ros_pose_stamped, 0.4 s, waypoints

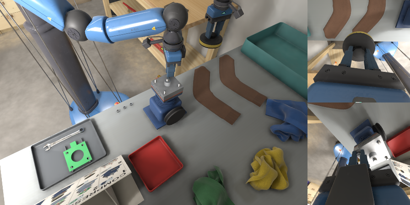R 626 8 1083, 1 0 -100, 62 -78 0, 12. L 689 299 1107, 0 0 -100, -60 -80 0, 36. Base. Camera 827 -452 1589, -29 49 -82, 86 51 0
right_pose: {position: {x: 0.6264, y: 0.0076, z: 1.0830}, orientation: {x: -0.944, y: -0.330, z: -0.005, w: 0.001}}
right_gripper: {position: 0.0122}
left_pose: {position: {x: 0.6891, y: 0.2988, z: 1.1066}, orientation: {x: 0.948, y: -0.319, z: 0.000, w: 0.002}}
left_gripper: {position: 0.0361}
base: {forward: 0.0000, left: 0.0000, turn_left: 0.000}

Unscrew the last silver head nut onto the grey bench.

right_pose: {position: {x: 0.6245, y: 0.0061, z: 1.0836}, orientation: {x: -0.703, y: -0.712, z: -0.001, w: -0.001}}
right_gripper: {position: 0.0002}
left_pose: {position: {x: 0.6884, y: 0.2983, z: 1.1075}, orientation: {x: 0.948, y: -0.319, z: 0.001, w: 0.002}}
left_gripper: {position: 0.0000}
base: {forward: -0.0001, left: -0.0001, turn_left: 0.000}
